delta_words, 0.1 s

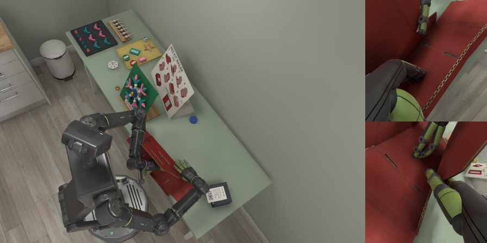R 181 1575 455, 11 97 23, -70 -9 71, 30, tips 55 104 74, 27 144 96, 4 154 102, -18 145 97, -40 123 85. L -20 1578 480, 2 100 1, -96 2 -29, 96, tips 16 9 123, 21 -105 125, 4 -106 125, -12 -107 122, -28 -103 103. Base. Camera 2444, 9 88 47, 100 -10 0

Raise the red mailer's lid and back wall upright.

R right 3 away 2 tipnear 1 ccw 1 tipright 1 close 3t498501500i508494506m500500500r500500500l500500500 L down 5 tipleft 2 close 1t500500501i500498500m500500501r500501500l500499499 B500500500
